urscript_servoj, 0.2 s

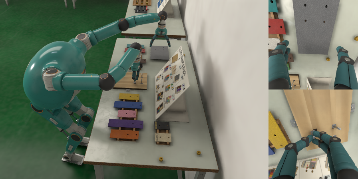R joints 126 36 -67 81 99 -98 -12, 520 37 914, -2 7 -100, 5 100 6, 0, tips 0 -8 145, 12 7 146, -12 3 146. L joints 125 69 -78 37 -86 104 4, 639 464 951, 0 0 -100, 99 12 0, 126, tips 0 76 146, 12 -74 147, -12 -74 147. Torso joints 330. Base. Camera 733 -1142 1813, -14 76 -64, 98 19 1
servoj([2.2024, 0.6292, -1.1685, 1.4176, 1.7257, -1.7113, -0.2145]) # right
rq_move(255) # right
set_thumb([0.000, -0.008, 0.145]) # right
set_index([0.012, 0.007, 0.146]) # right
set_middle([-0.012, 0.003, 0.146]) # right
servoj([2.1902, 1.2002, -1.3543, 0.6450, -1.5079, 1.8159, 0.0663]) # left
rq_move(0) # left
set_thumb([0.000, 0.076, 0.146]) # left
set_index([0.012, -0.074, 0.147]) # left
set_middle([-0.012, -0.074, 0.147]) # left
set_torso([0.330])
set_base([0.000, 0.000, 0.0000])

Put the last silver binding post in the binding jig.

servoj([2.1966, 0.6126, -1.1735, 1.4047, 1.7160, -1.7024, -0.2158]) # right
set_thumb([0.000, -0.005, 0.143]) # right
set_index([0.012, 0.003, 0.145]) # right
set_middle([-0.012, 0.002, 0.145]) # right
set_thumb([0.000, 0.075, 0.146]) # left
